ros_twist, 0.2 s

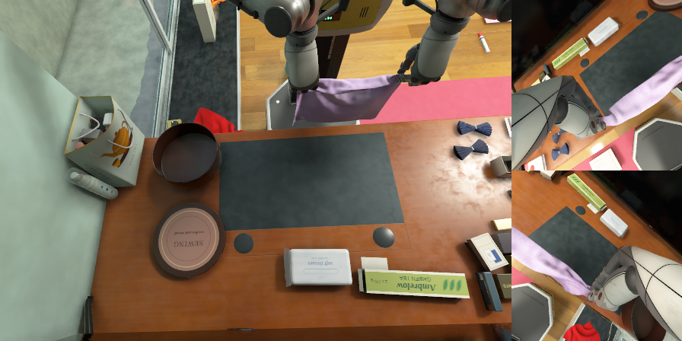R 427 -168 289, -42 0 -91, 91 5 -42, 0, tips 17 40 135, 19 53 135, 7 49 68, -11 46 60. L 426 82 288, -42 0 -91, -91 5 42, 0, tips 17 -41 135, 18 -55 136, 7 -49 68, -11 -47 60. Camera 882 -266 856, -36 -5 -93, 3 100 -7

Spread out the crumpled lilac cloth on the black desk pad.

right_twist: {linear: {x: 0.010, y: -0.001, z: -0.024}, angular: {x: 0.00, y: -0.02, z: 0.00}}
right_gripper: {position: 0.000}
right_thumb: {thumb_x: 0.000, thumb_y: 0.000, thumb_z: 0.000}
right_index: {index_x: 0.000, index_y: 0.000, index_z: 0.000}
right_middle: {middle_x: 0.000, middle_y: 0.000, middle_z: 0.000}
right_ring: {ring_x: 0.000, ring_y: 0.000, ring_z: 0.000}
left_twist: {linear: {x: 0.010, y: -0.001, z: -0.021}, angular: {x: 0.00, y: -0.02, z: 0.00}}
left_gripper: {position: 0.000}
left_thumb: {thumb_x: 0.000, thumb_y: 0.000, thumb_z: 0.000}
left_index: {index_x: 0.000, index_y: 0.000, index_z: 0.000}
left_middle: {middle_x: 0.000, middle_y: 0.000, middle_z: 0.000}
left_ring: {ring_x: 0.000, ring_y: 0.000, ring_z: 0.000}
